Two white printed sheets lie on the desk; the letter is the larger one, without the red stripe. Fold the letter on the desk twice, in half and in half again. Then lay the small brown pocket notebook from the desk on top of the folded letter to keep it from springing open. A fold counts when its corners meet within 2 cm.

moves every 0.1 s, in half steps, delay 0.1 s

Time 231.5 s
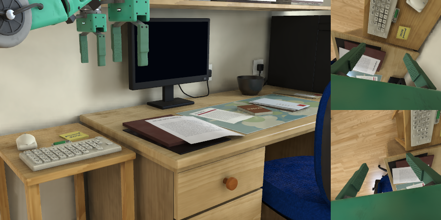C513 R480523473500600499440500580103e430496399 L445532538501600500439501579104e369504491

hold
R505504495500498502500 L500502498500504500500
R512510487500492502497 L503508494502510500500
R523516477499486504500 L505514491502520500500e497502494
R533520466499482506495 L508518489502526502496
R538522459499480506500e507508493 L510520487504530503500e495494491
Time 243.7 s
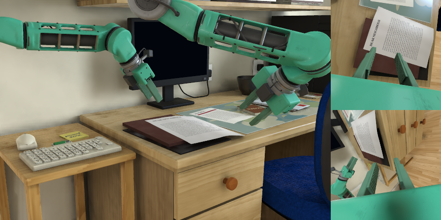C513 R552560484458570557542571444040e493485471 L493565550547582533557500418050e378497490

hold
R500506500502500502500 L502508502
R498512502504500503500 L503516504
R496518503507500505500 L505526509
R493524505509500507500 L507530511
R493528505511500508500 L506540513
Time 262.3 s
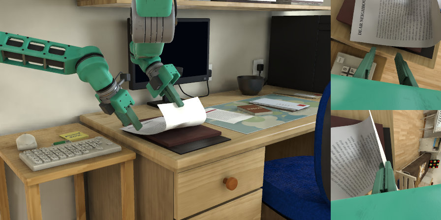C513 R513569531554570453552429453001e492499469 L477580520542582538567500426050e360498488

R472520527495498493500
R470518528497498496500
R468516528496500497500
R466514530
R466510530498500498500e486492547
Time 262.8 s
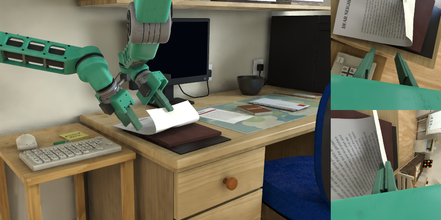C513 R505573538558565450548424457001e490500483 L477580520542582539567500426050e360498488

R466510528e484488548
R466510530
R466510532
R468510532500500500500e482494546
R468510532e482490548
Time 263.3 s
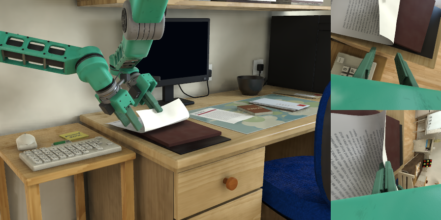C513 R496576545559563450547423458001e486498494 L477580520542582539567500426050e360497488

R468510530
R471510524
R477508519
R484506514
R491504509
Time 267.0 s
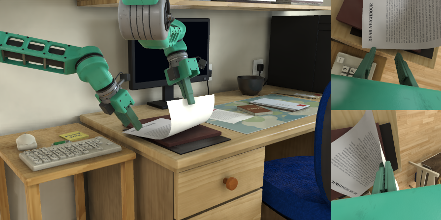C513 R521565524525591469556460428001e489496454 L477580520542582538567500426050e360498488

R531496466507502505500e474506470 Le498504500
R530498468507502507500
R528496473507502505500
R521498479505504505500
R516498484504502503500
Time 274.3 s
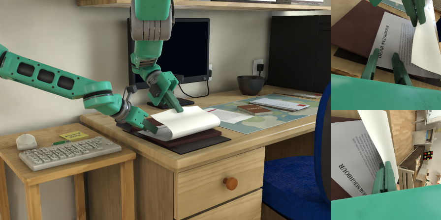C513 R513573531552563443541423452001e491498481 L491586532558558557570499429034e369506489

hold
R498502502
R493502507
R486502512e498492518
R484502514e495488520 Le502498500
R482502518
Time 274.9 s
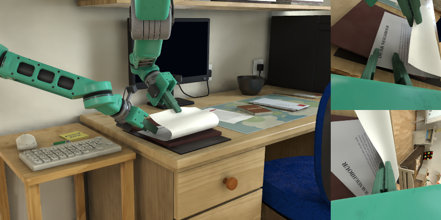C513 R511573533552563443541422452001e491497482 L491586532558558557571499429034e369506489

R480506518500498502500
R477506519
R479506519
R481506520e492492529 Le500502500
R481508520e492492529
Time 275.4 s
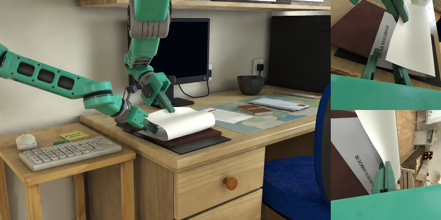C513 R506574538552563443542423453001e489497488 L491586532558558557570499429034e369506489

R483510520
R484512518
R486518514
R488524513
R493526509
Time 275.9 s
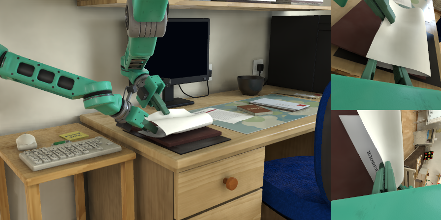C513 R502578542552563443542423453001e488496495 L491586532558558557571499429034e369506489

R495524505
R496524499
R498524500
R500520500
R500516500
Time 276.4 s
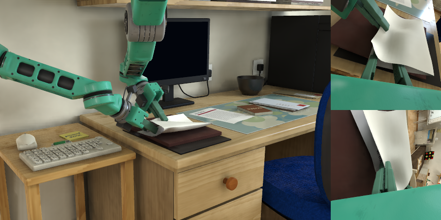C513 R501584543552563443542423453001e487499498 L491586532558558557571499429034e369506489

R500510500
hold
hold
hold
L494502497
L491496495
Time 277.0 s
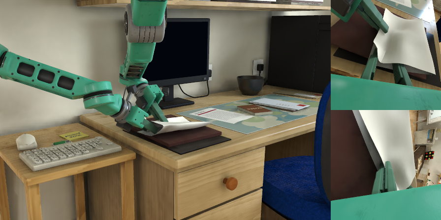C513 R501585543553563443541422453001e486500499 L491586532558558557571499429034e369506489

L487494492
L485494490
L480496483
L475496477500500500505
L469494472500502500500
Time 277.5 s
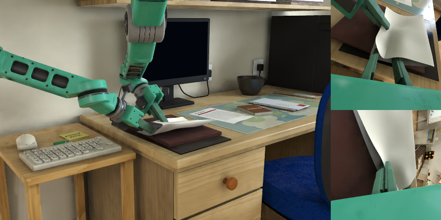C513 R501585543552563443541422453001e486500499 L487585529558559557571499429034e366506488

L470492470500504500506
L474486468502506500500
L480480471502506500505
L489474478
L496470485
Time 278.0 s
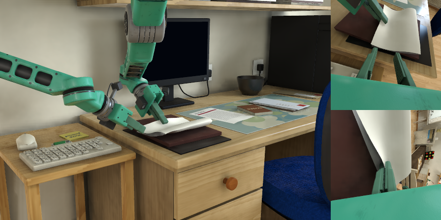C513 R501585543553563443541422452001e486500499 L481581521560558555568500426043e357503489

L503472490
L501478494
L503486496
L500494500500500502505
L500500500
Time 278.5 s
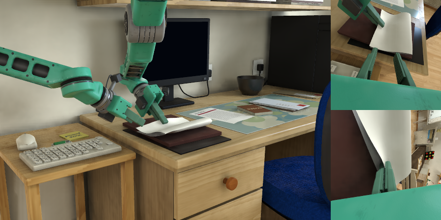C513 R501585543553563443541422452001e486500499 L481576519560559555568500426043e355502490

L498500500500500500500
L498502500
hold
L500500502500500500497
hold
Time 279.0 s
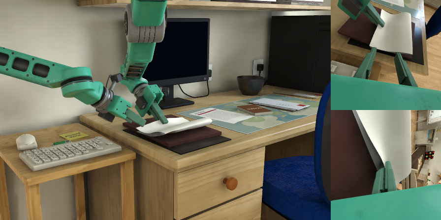C513 R501585543553563443542422452001e486500499 L481576519560559555568500426048e355502490

hold
L500500500500500500507
hold
L502500498
L510502497
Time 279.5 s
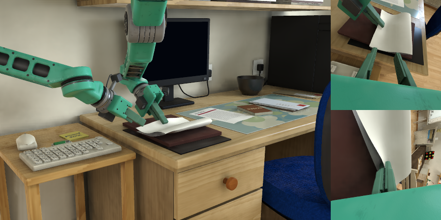C513 R501585543553563443542422452001e486500499 L481575520560559555568500426045e355502490

L520502499500500502504
L526502499
L533500498498500502503
L534502498
L536500499500500502503
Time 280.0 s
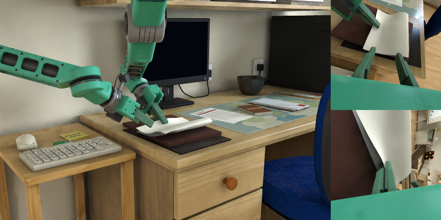C513 R501585543553563443542422453001e486500499 L488576519559560554568500426052e360503490

L534502500500500502500
L534500500498500502503
L530502504
L529500506
L529502506500500502500
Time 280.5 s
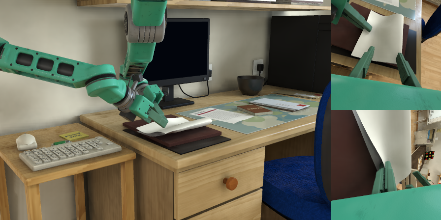C513 R501585544553563443542422452001e486500499 L496576520558561554568500426058e369505489

L531504506
L529512508
L523522509500500500505
L517526508
L507528505
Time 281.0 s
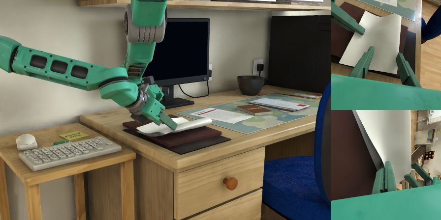C513 R501585544553563443542422452001e486500499 L504579522558561554568501427058e377506489

L504528503
L500528500500500500505
L500524500
L498516500500502500497
hold
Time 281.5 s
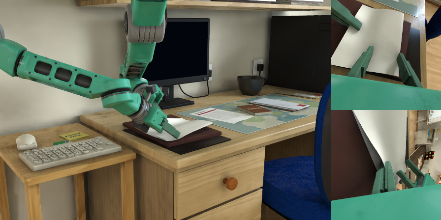C513 R501585543553563443542422453001e486500499 L505585522558561554568500426061e381507489

L494510501
hold
hold
hold
hold
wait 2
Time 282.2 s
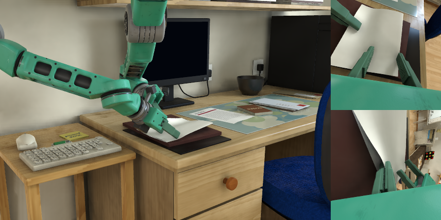C513 R501585544553563443542422452001e486500499 L505585522559561554567500426060e381507489

R498498500500500500514
R496494501500500500510
R496492503
R496490503
hold
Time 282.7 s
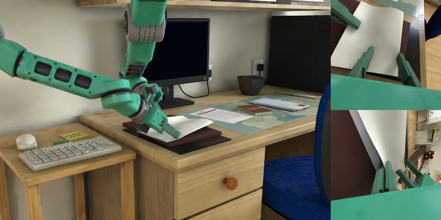C513 R501584544553563443541422453005e486500499 L505585522559561554567500426060e381507489

R497496504500500502504
R491498509
R484496518
R477496523
R479496523
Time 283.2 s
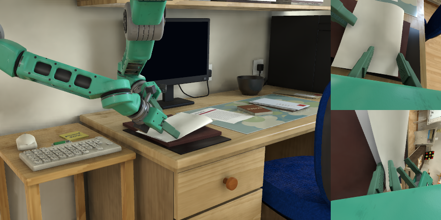C513 R498583546552563443542423453013e486499501 L505585522559561554567500426060e381507489

R486498514
hold
hold
hold
hold
hold
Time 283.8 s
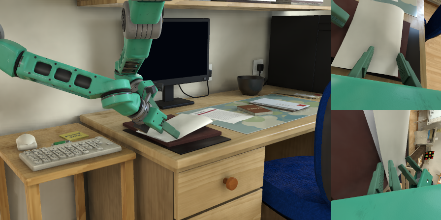C513 R496583549552563443542423453013e484498505 L505585522559561554567500426060e381507489

R502494502504504503504
R503486504507510505509
R505478509513514508500
R505474509517518510516
R507474509518520514500
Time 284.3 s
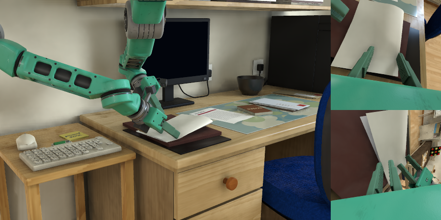C513 R497579550545569444541428444018e486498502 L505585522559561553567500426060e381507489

R509476509518522514510
R509480507519526511500
R509482505521528507503
R512486500520528505500
R515488496520528505503
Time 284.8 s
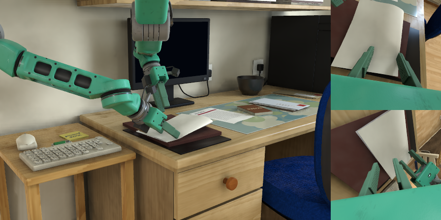C513 R499573553526583450533444424035e490499494 L505585522559561553567500426060e381507489

R517490492520528505500
R519490490520528505503
R524492487520530505500
R526492485518528502504
R524494483518528502500
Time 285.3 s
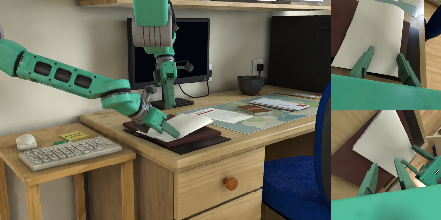C513 R505571551511592461513460409043e493502482 L505585522559561553567500426060e381507489

R522496483520528503503
R523496481520528505500
R521498481520528505500
R518500482518530502500
R517502480514532500504
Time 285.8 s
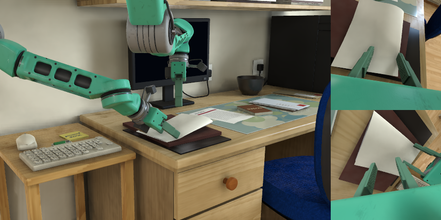C513 R511569546500597476491476403048e492504470 L505585522559561553567500426060e381507489

R517502480512532498500
R515502478511532495500
R515504476509532495500
R516506474509534495503
R516510474509534495500
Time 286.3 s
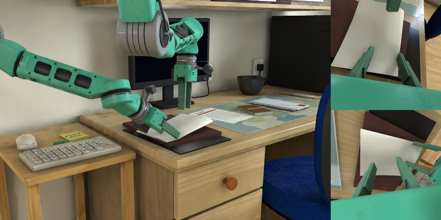C513 R515570541497599487463487408054e488505460 L505585522559561553567500426060e381507489

R516510474509534495500
R516512474509534495500
R514512472509532495504
R512512471507530495500
R509512475507528495500
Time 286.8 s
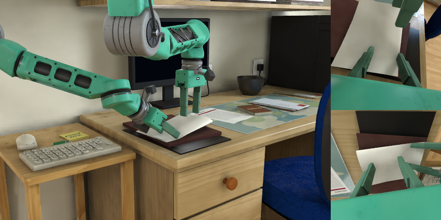C513 R520573534498600496437496423059e483504451 L505585522559561553567500426060e381507489

R507512481506524497500
R504508482504518497500
R503504490
hold
R500500500500500500500
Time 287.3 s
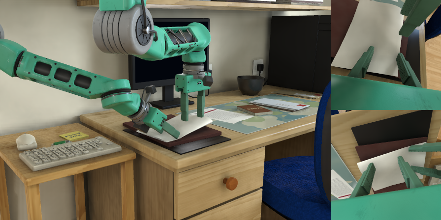C513 R522574530501600500425500434059e478503445 L505585522559561554567500426060e381507489

hold
hold
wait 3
R500512500
R500522498
R501528496
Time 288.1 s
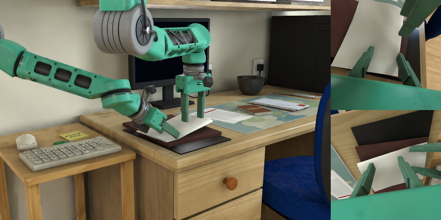C513 R522576530501600499425500434059e478503445 L505585522559561554567500426060e381507489

R502526498
R502526498
R500524498
R499522496
R500516498
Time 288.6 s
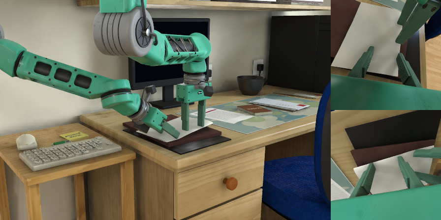C513 R522582529501600499425500434059e478504446 L505585522559561554567500426060e381507489

R500514500
R500514502
R498514500
R498512500
R498508498
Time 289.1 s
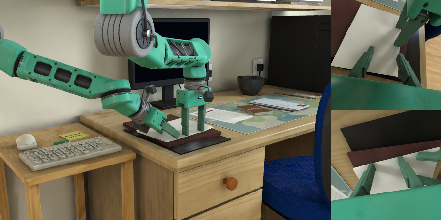C513 R522586530501600500425500434059e479505446 L505585522559561553567500426060e381507489

R498506498
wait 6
R498510498 L492512499
R498512498 L492514499
R498514498 L492516501
R498516498
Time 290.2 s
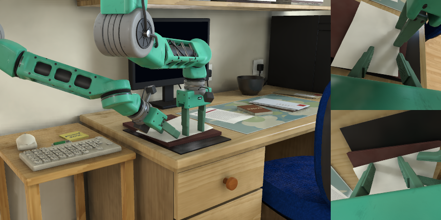C513 R522586530501600500425500433059e479505446 L505585522559560554567500426060e381507489

L492518499
hold
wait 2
R498506498 L492516499
R498496498 L492514499
R500484500 L492512499
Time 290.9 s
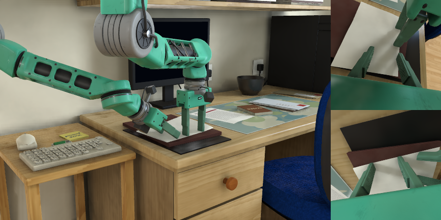C513 R522586530501600500425500433059e479505447 L505585522559560554567500426060e381507489

R506474503 L492510499
R517476512
R523484521
R527494526
R523500521
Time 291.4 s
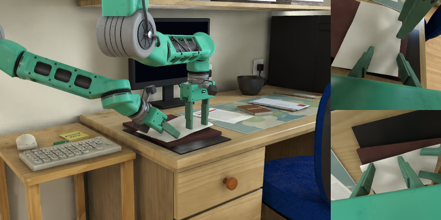C513 R526581533501600500425500434059e479505449 L505585522559560554567500426060e381507489

R515502512
hold
hold
hold
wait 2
R496502499
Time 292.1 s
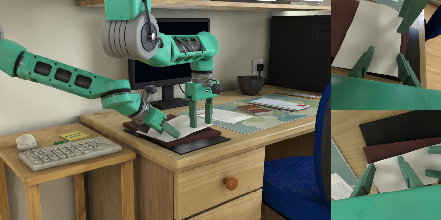C513 R529581535501600499425500434059e481507453 L505585522559560554567500426060e381507489

hold
hold
hold
R502512498
R504524499
R502524500
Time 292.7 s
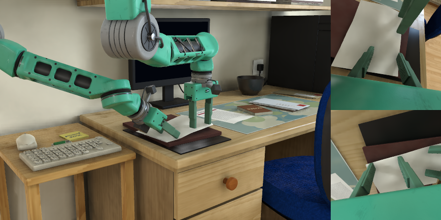C513 R528582535501600500425500434059e481507453 L505585522559560554567500426060e381507489

R500514500
R498510500
R498510500
R498510500
R498512498
